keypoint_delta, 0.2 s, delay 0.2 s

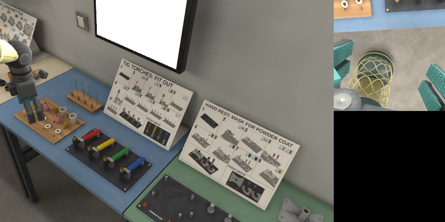R -415 717 791, 0 100 1, 57 0 -82, 112. Base. Camera 1026, 6 64 76, 100 -10 0

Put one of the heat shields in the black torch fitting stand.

R502503505500499499500499499 B577506599
